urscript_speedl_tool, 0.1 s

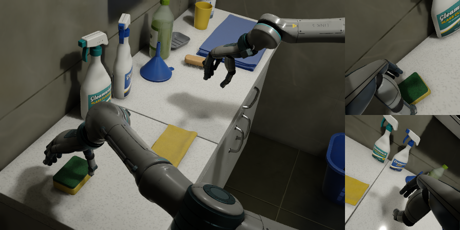R 198 676 1042, -8 99 -8, -80 -2 59, 40, tips 15 20 122, 21 75 123, 4 75 123, -12 75 120, -27 78 107. L -165 762 739, -1 100 1, 90 1 -43, 85, tips 15 2 122, 21 -97 121, 4 -98 123, -13 -99 119, -28 -96 101. Camera 1689, 7 62 78, 99 -10 0

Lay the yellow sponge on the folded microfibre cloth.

speedl(in_tool([0.000, 0.000, 0.000, 0.00, 0.00, 0.00]), a=5) # right
rq_move(145) # right
set_thumb([0.000, 0.000, 0.000]) # right
set_index([0.000, 0.000, 0.000]) # right
set_middle([0.000, 0.000, 0.000]) # right
set_ring([0.000, 0.000, 0.000]) # right
set_little([0.000, 0.000, 0.000]) # right
speedl(in_tool([0.003, 0.005, 0.079, 0.00, 0.00, 0.00]), a=5) # left
rq_move(23) # left
set_thumb([0.000, 0.000, 0.000]) # left
set_index([0.000, 0.000, 0.000]) # left
set_middle([0.000, 0.000, 0.000]) # left
set_ring([0.000, 0.000, 0.000]) # left
set_little([0.000, 0.000, 0.000]) # left
